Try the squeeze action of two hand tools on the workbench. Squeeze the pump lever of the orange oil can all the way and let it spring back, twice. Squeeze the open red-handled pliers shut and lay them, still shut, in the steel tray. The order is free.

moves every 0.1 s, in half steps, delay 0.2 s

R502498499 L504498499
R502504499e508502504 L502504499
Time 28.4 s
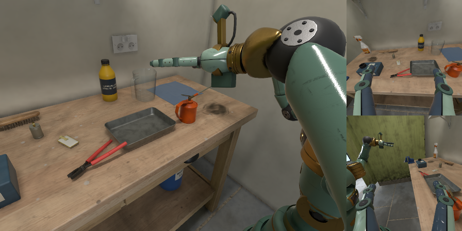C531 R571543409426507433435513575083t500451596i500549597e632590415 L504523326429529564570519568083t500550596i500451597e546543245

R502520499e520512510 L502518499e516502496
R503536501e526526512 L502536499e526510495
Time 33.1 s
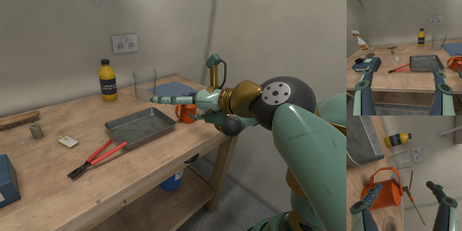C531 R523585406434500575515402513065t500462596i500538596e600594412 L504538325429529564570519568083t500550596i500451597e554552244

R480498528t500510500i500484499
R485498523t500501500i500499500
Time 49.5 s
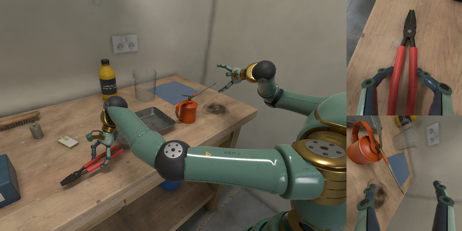C531 R550562422440542568488411544083t500450597i500549597e614581425 L450604348470587460420500560030t500522595i500481596e506571319

L529442551500520500500e503466526
L540464575500528500500e507480536
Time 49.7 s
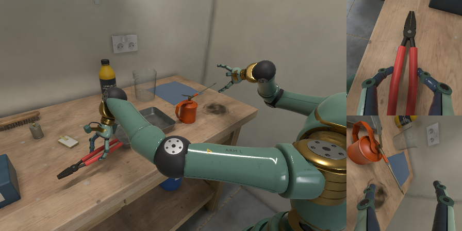C531 R550562422440542568488411544083t500450597i500549597e614581425 L450596348470586460421500561030t500522595i500481596e506568319

L547482589501532502500
L551494594500534500500
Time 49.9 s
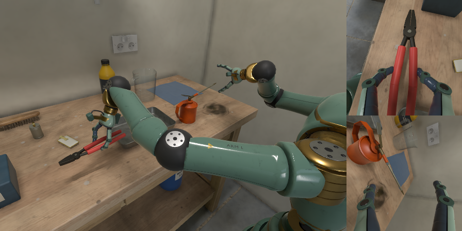C531 R550562422440542568488411544083t500450597i500549597e614581425 L453590353467587462425501566030t500522595i500481596e506564321

L552498596500534500500
L552498596500534500500
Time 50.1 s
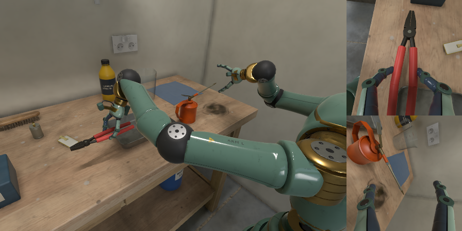C531 R550562422440542568488411544083t500450597i500549597e614581425 L457588363463587467434500575030t500522595i500481596e507564325

L552498596500534500500
L550506590500532500500
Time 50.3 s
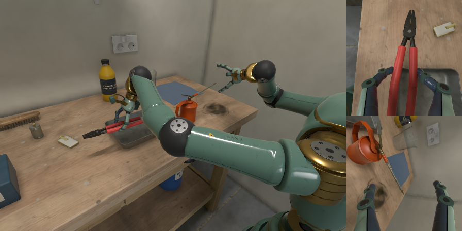C531 R550562422440542568488411544083t500450597i500549597e614581425 L463588373459587471444501583030t500522595i500481596e509564330

L545518584502526499500
L536526565502518499500
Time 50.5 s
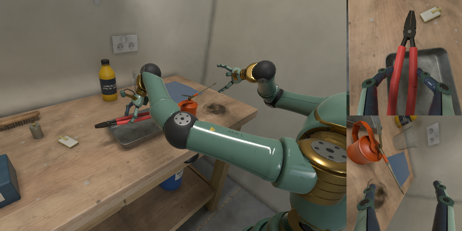C531 R550562422440542568488411544083t500450597i500549597e614581425 L468588384456587477455501589030t500522595i500481596e511563337

L527526545500510500500
L518518525501504502500
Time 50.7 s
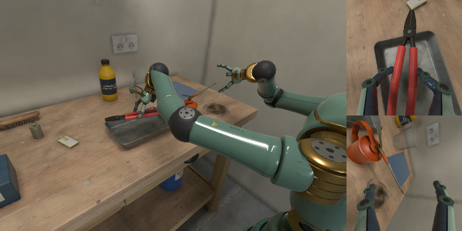C531 R550562422440542568488411544083t500450597i500549597e614581425 L473590393454587482464500593030t500522595i500481596e514564343

L510508509501502502500
hold
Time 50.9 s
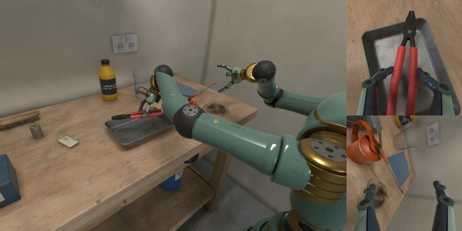C531 R550562422440542568488411544083t500450597i500549597e614581425 L475593399453587484468501595030t500522595i500481596e517565347

hold
hold
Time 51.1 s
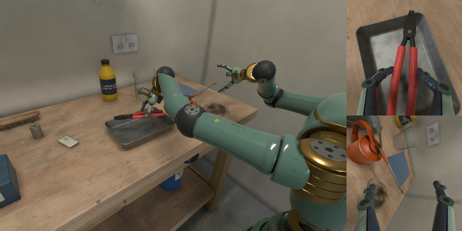C531 R550562422440542568488411544083t500450597i500549597e614581425 L476595401452586484469500595030t500522595i500481596e518565348

hold
hold
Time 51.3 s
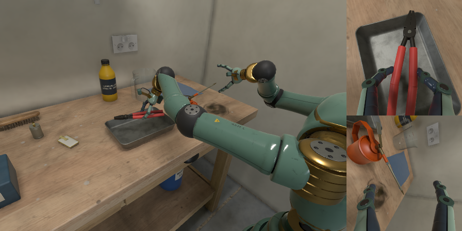C531 R550562422440542568488411544083t500450597i500549597e614581425 L476595401452586484469500595030t500522595i500481596e518565348

L502496495
hold
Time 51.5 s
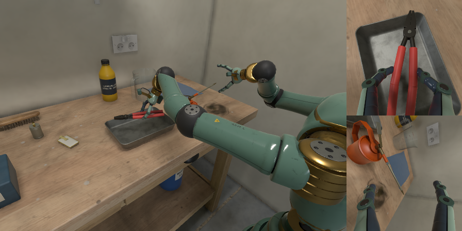C531 R550562422440542568488411544083t500450597i500549597e614581425 L476595401452586484469500595030t500522595i500481596e518566348

hold
hold
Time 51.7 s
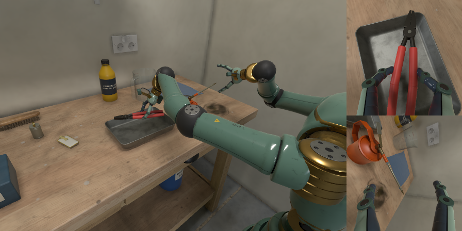C531 R550562422440542568488411544083t500450597i500549597e614581425 L476595400452586484469500595030t500522595i500481596e518565348

L506518498
L508538499
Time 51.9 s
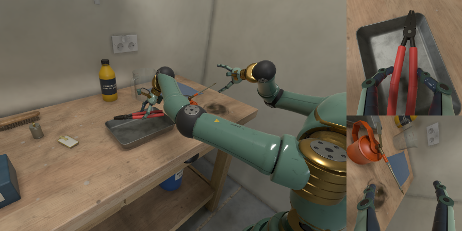C531 R550562422440542568488411544083t500450597i500549597e614581425 L476595400452586484469500595030t500522595i500481596e518565347

L506544500
L506542498
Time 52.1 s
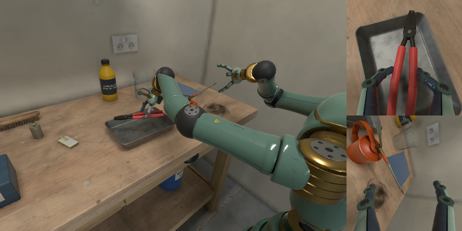C531 R550562422440542568488411544083t500450597i500549597e614581425 L476596400452586484469500595030t500522595i500481596e517566347

L506534498
L504528499
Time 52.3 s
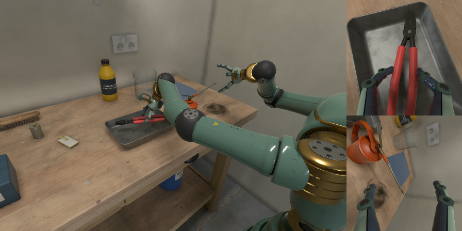C531 R550562422440542568488411544083t500450597i500549597e614581425 L477601401452586484469500595030t500522595i500481596e518569347

L503518497
L503512497
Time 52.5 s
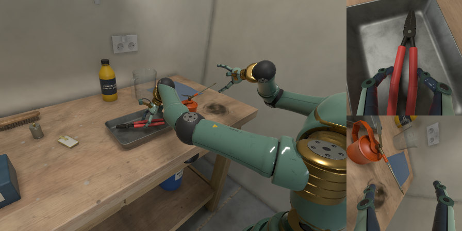C531 R550562422440542568488411544083t500450597i500549597e614581425 L477606401452586484469500595030t500522595i500481596e518571347

hold
L504500499t500479493i500530485
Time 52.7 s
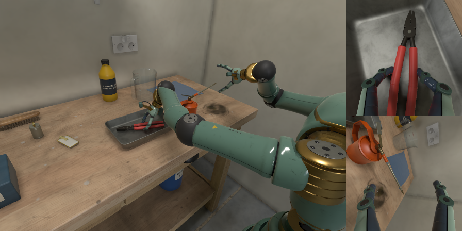C531 R550562422440542568488411544083t500450597i500549597e614581425 L477608401452586484469500595030t500522595i500481596e518572347

Lt500493499i500512497
Lt500501500i500499500
